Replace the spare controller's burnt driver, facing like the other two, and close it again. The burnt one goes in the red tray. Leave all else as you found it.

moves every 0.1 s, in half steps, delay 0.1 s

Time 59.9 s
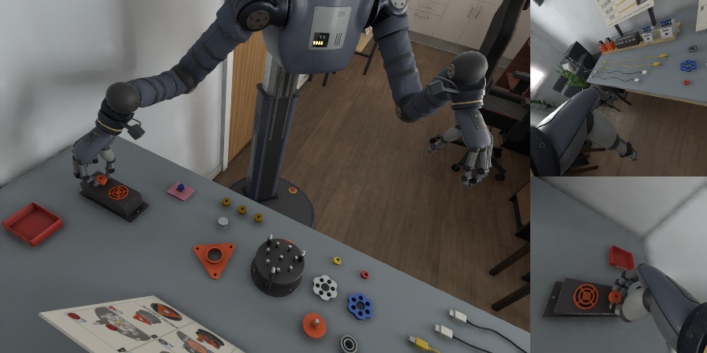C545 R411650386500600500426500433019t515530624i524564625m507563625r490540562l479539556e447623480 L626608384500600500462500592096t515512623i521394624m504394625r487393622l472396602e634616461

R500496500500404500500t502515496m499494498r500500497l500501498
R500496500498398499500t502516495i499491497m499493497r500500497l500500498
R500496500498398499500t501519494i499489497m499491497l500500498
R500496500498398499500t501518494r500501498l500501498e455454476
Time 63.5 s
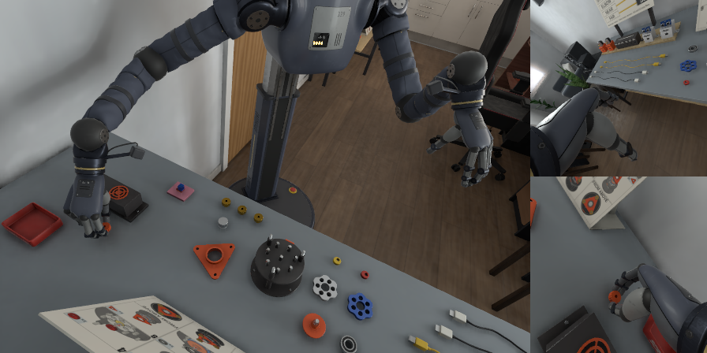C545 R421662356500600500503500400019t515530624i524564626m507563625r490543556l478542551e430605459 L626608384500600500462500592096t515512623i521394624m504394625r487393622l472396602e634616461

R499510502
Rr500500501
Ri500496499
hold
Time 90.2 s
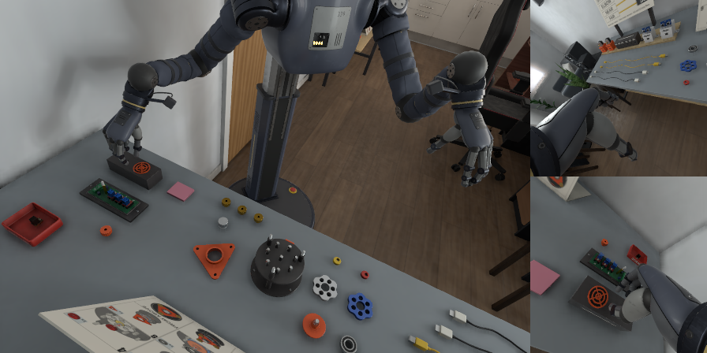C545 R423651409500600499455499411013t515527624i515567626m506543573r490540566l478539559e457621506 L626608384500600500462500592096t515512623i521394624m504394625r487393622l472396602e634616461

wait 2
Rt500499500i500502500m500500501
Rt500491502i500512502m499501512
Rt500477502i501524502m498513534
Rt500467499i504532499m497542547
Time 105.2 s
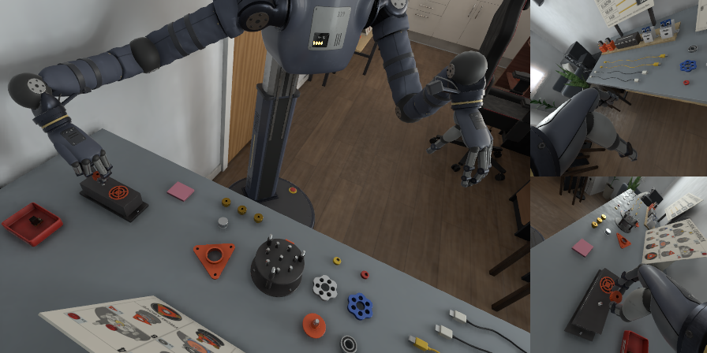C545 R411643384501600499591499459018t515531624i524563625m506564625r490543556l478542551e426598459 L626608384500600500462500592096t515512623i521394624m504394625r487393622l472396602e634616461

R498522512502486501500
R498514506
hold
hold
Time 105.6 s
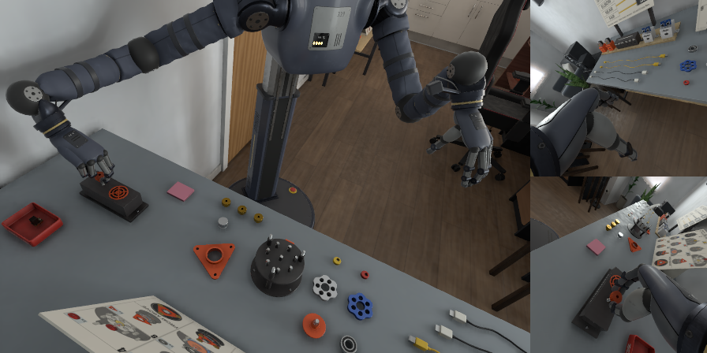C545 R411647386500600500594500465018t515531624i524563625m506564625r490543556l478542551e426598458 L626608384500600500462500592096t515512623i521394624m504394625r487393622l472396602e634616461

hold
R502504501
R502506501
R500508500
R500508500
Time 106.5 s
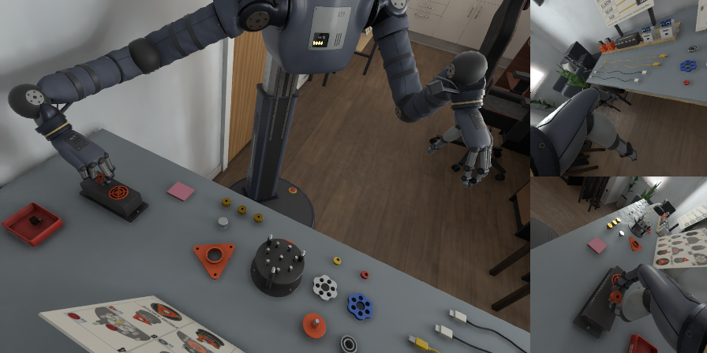C545 R411649386500600500594500465018t515530624i524563625m506564625r490543556l478542551e427599457 L626608384500600500462500592096t515512623i521394624m504394625r487393622l472396602e634616461

hold
hold
hold
hold
R500504500500546500500
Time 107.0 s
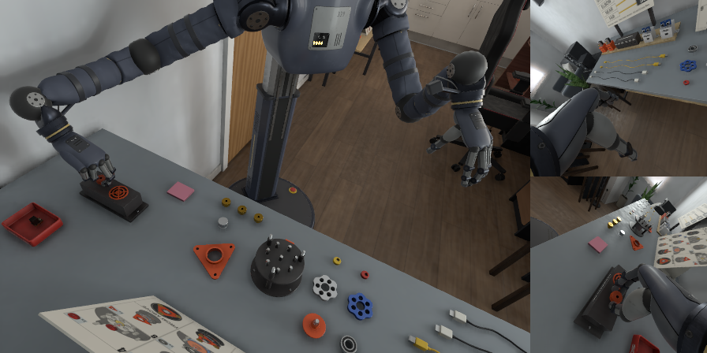C545 R411650386500600500594500465018t515530624i524563625m507564624r490543556l478542551e427599457 L626608384500600500462500592096t515512623i521394624m504394625r487393622l472396602e634616461

R502504501500592500500
R501504503500608500500i498493498m499495499e533550596
R500504500500610500500
R500504500500610500500
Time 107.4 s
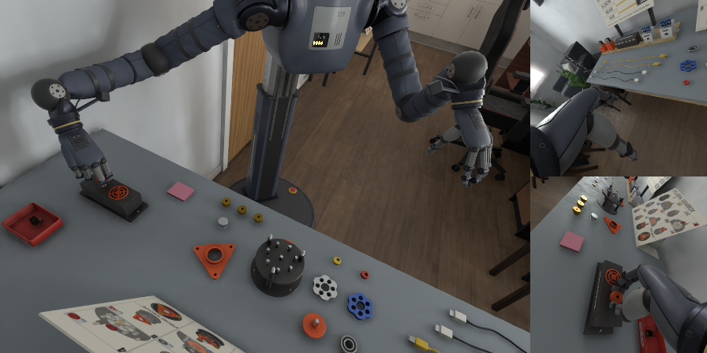C545 R411650386500600501554500416018t514530624i524563625m506564625r490543556l478542551e433609475 L626608384500600500462500592096t515512623i521394624m504394625r487393622l472396602e634616461

R500504500498610499500e548546557
R500504500497610501500
R500504500499610502500e556556502
R499504497500610500500
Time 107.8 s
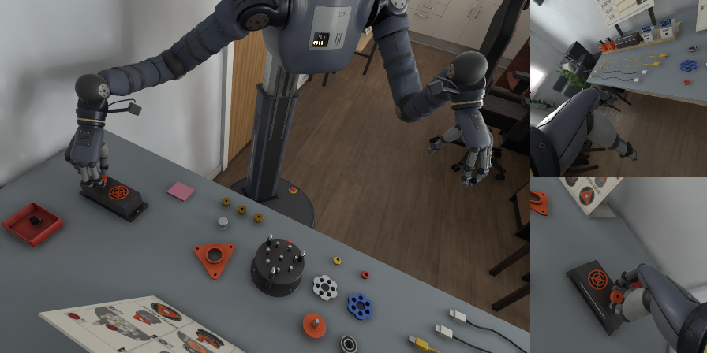C545 R411650386500600500464500407018t515531624i524563625m506564625r490543556l478542551e444619483 L626608384500600500461500592096t515512623i521394624m504394625r487393622l472396602e634616461

R499502497500602500500
R498496499499564502500
R498492499500524500500
R497492501
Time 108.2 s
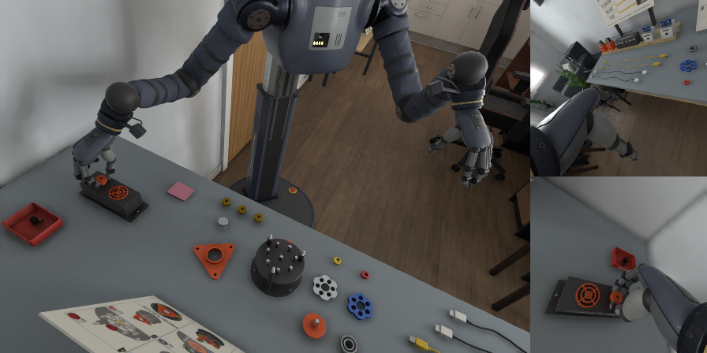C545 R411650386500600499425500434018t514530624i523563625m506564625r490543556l478542551e451626476 L626609384500600500462500592096t515512623i521394624m504394625r487393622l472396602e634616461

hold
hold
hold
R498498499t501508498i500496499m500497499
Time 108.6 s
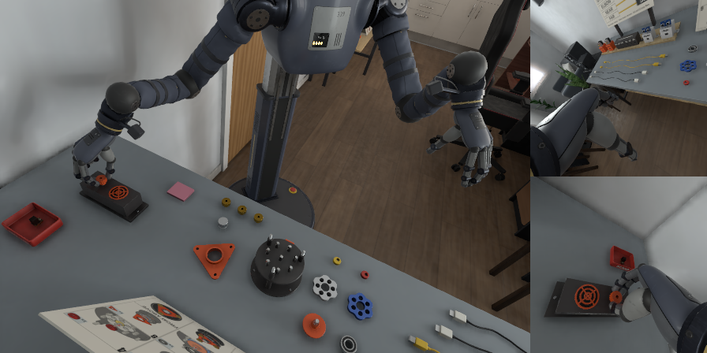C545 R411650386501600500424500434018t515530624i523563625m506564625r490543556l478542551e451626476 L626608384500600500462500592096t515512623i521394624m504394625r487393622l472396602e634616461

R497502503t500501500i500501500m500499500
R479500524t500499500i500502500m500502500
R461500540t500498500i499503500m500503500
R467502510t499496500i499503500m500505500
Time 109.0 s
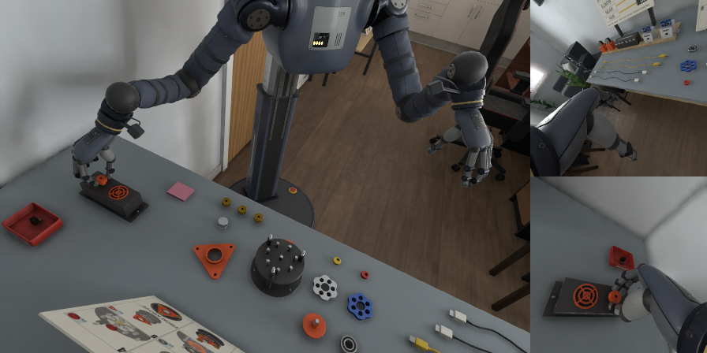C545 R408650389500600500424500434021t515529624i524565626m506564625r490543556l478542551e450626479 L626609384500600500462500592096t515512623i521394624m504394625r487393622l472396602e634616461

R486502468r500499502l500499501
R515500444r500498506l501498505
R540500444m501501500r500499505l501499504
R558500461t508502500r500499503
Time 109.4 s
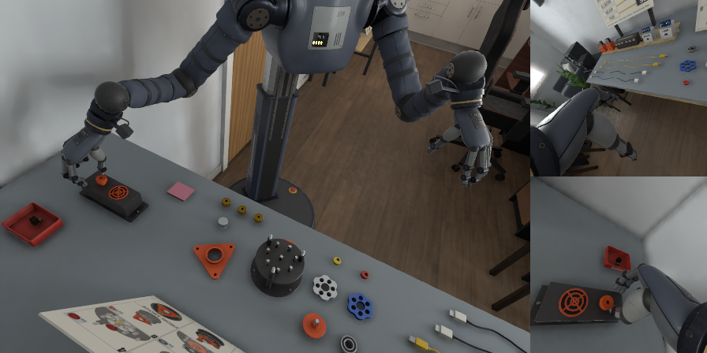C545 R406650384500600500424500435032t503521624i523568626m506568625r490541559l478540553e449625472 L625608384500600500462500592096t515512623i521394624m504394625r487393622l472396602e634616461

R564498480497500501500t518508501r500500502l500500502
R544500513t513510500r500500502 L505502498
R518502546t502503500r500500502 L503500499
R484500564t498500500i501500500r500500502l500500502 L497498503
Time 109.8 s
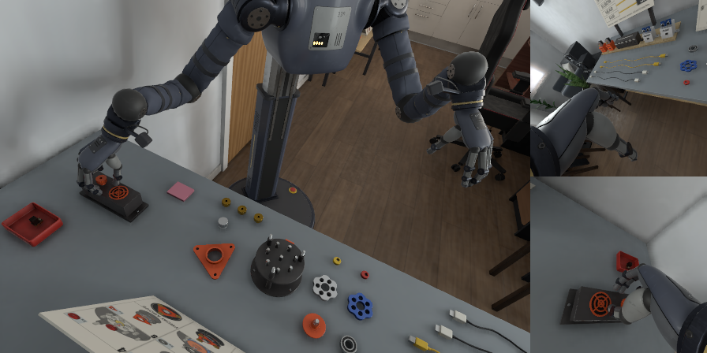C545 R417650382499600500425499434028t518526624i523568626m507569625r490541562l478540556e453628476 L627609383500600500461500592096t515512623i521394624m504394625r487393622l472396602e634616461

R458500560r500500502
R440504547m497489498 L497498503
R438504525m497486497r500499501l501500501e478484507 L497498503
R460500486i497491498m499496499r500499501e476486479
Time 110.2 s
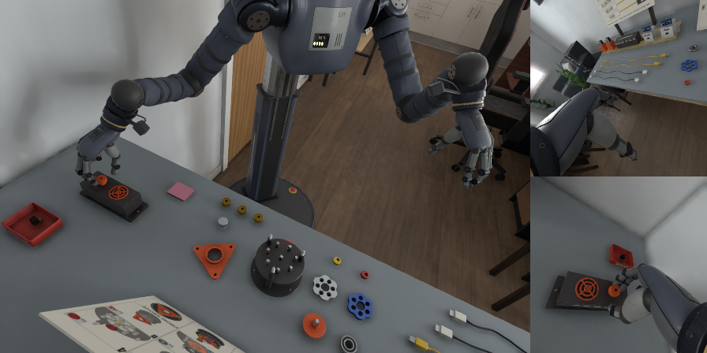C545 R408650392500600499425500434030t515525624i525572626m507570626r490541564l478540558e451626481 L626609383500600500461500592096t515512623i521394624m504394625r487393622l472396602e634616461

R485500452i499498499m499500500l501500501e479492455
R518500436m500502501r500500501 L503502497
R541500442i500501500l500499501
R557498463m501501500
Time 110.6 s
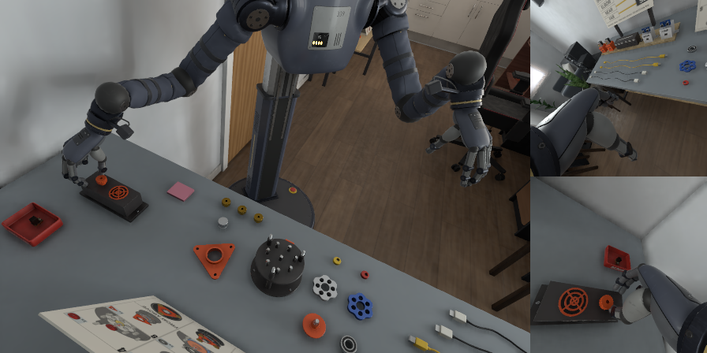C545 R408651383500600501424500435035t500518623i523568625m506569626r490540566l479539559e449625473 L625608384500600500462500592096t515512623i521394624m504394625r487393622l472396602e634616460

R563496482t518508501 L504500499
R544500513t512510500 L505502498
R517502544t502502500
R483500562 L497498503
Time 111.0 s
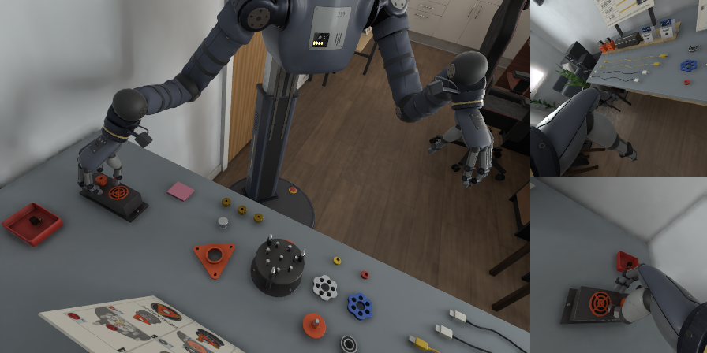C545 R418650383499600500424499434028t518526624i523568625m507569625r490540566l479539559e453628476 L627609383500600500461500592096t515512623i521394624m504394625r487393622l472396602e634616461

R458500562t497499500
R440504547t498499500m497490498 L496498501
R438504525m497486497
R460500486i498492499m499496499
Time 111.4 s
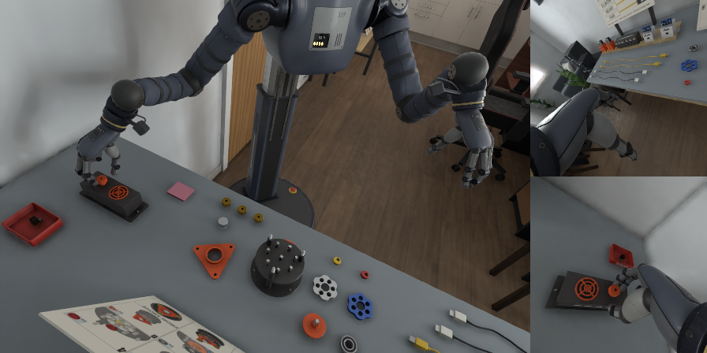C545 R408650392500600499425499434030t515525625i524572625m507570626r490540566l479539559e451626481 L626609383500600500461500592096t515512623i521394624m504394625r487393622l472396602e634616461

R485500452i500498500m500500499e478490459
R518500436i500500501m501502501 L503502497
R541500442
R555498462t508503500i500501500
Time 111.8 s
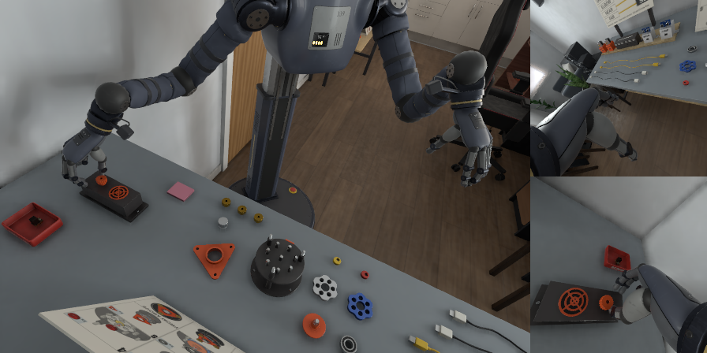C545 R407651384500600501424500435033t503521624i523568626m506569625r490540566l479539559e448625473 L625608384500600500462500592096t515512623i521394624m504394625r487393622l472396602e634616460

R563496482t518508501 L504502501
R544500513t512510499
R519502544t502502500
R483500562t498500500 L497496501
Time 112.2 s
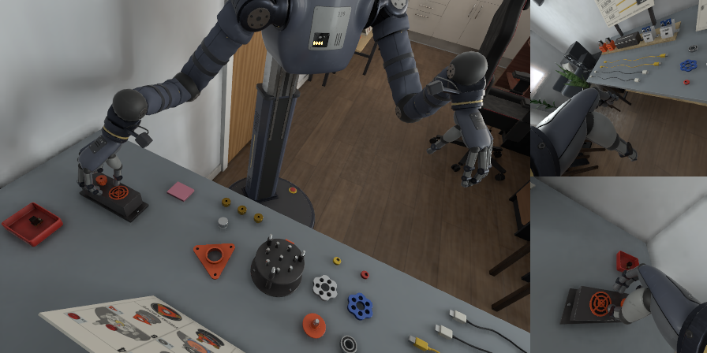C545 R417650383499600500424499434028t518526624i523569625m507569626r490540566l479539559e452627476 L626609383500600500461500592096t515512623i521394624m504394625r487393622l472396602e634616461

R458500562m499499499 L497496503
R440504547m497490497 L496498501
R439504524i498493499m497486496
R458500486i498491499m499497499
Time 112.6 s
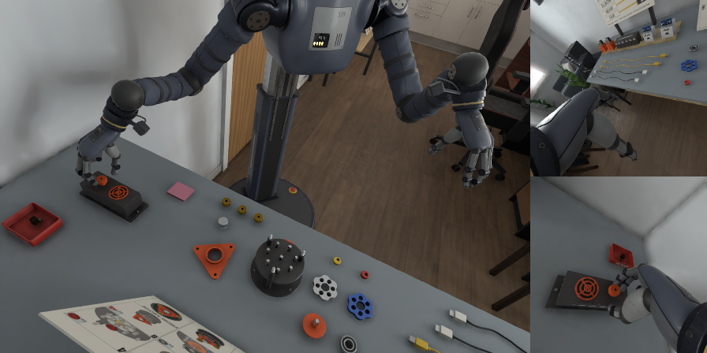C545 R407650392500600499425500434029t516525624i524570625m506568625r490540566l479539559e451625482 L626608384500600500462500592096t515512623i521394624m504394625r487393622l472396602e634616461

R484500454i500498500e478490459
R517500438m501502501e486496453 L503502499
R541500442
R557498463i500501500 L502500501
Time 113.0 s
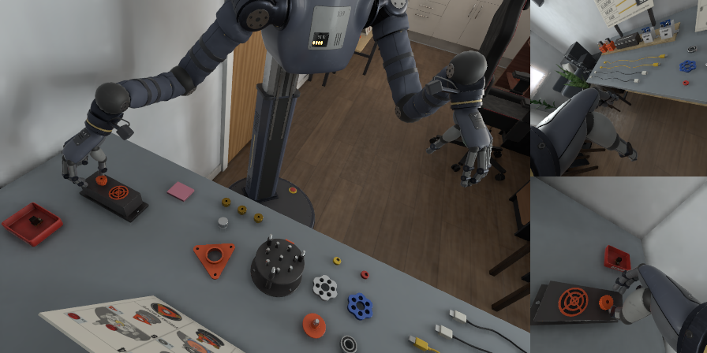C545 R408651383500600501424500435035t500518623i524568625m506569625r490540566l479539559e448624473 L625608384500600500462500592096t515512623i521394624m504394625r487393622l472396602e634616461

R560498480t517507501 L504502499
R520500511t512510500
R478502539t502502500
R470500538t499500500 L495496502
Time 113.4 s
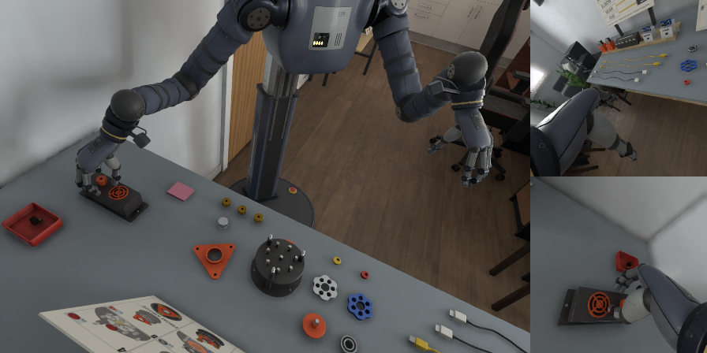C545 R413651384499600500424499434028t518526624i524569625m507569625r490540566l479539559e450626475 L627609383500600500461500592096t515512623i521394624m504394625r487393622l472396602e634616461

Rt497499500
hold
hold
R503500499
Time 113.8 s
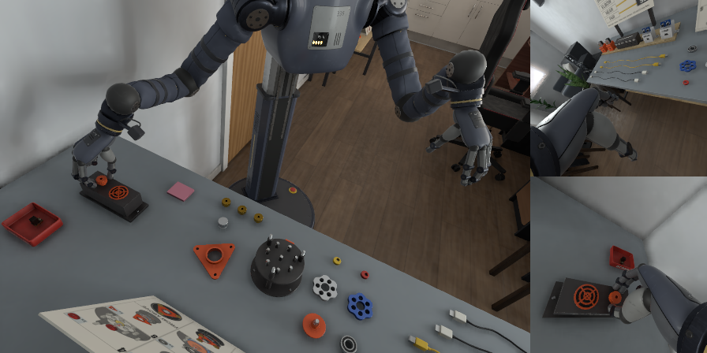C545 R411650386500600499424499434029t515525624i524569625m507569625r490540566l479539559e450626477 L626608384500600500462500592096t515512623i521394624m504394625r487393622l472396602e634616461

hold
R499500504
R499500504
hold
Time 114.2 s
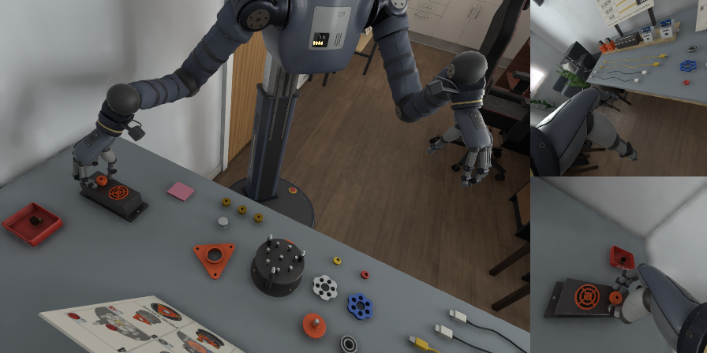C545 R411651386500600499424499435029t515525624i524569625m507569625r490540566l479539559e450626477 L626608384500600500462500592096t515512623i521394624m504394625r487393622l472396602e634616461

hold
hold
hold
R477500524500494500500
